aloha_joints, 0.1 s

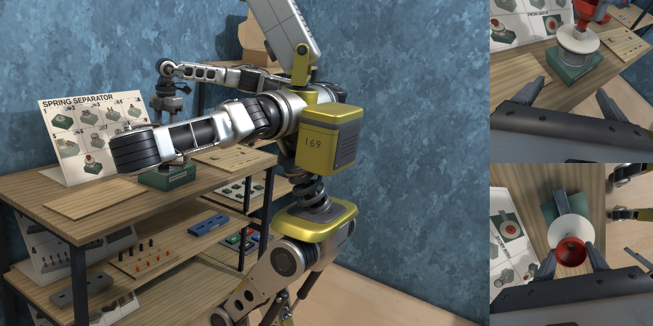R joints 96 -7 -87 54 -87 96 -33, 497 75 193, 0 0 -100, -100 -7 0, 53. L joints 49 84 -73 139 43 -26 32, 386 177 122, 60 -56 -57, -68 -73 0, 98. Torso joints 387. Base. Camera -536 1004 573, 56 -76 -33, -79 -61 8
[0.847, 1.465, -1.270, 2.422, 0.743, -0.447, 0.557, 0.89, 1.675, -0.120, -1.511, 0.940, -1.513, 1.668, -0.573, 0.48, 0.387, 0.000, 0.000, 0.000]

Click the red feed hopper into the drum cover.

[0.847, 1.465, -1.270, 2.422, 0.743, -0.447, 0.557, 0.89, 1.668, -0.118, -1.514, 0.944, -1.516, 1.663, -0.572, 0.40, 0.387, 0.000, 0.000, 0.000]
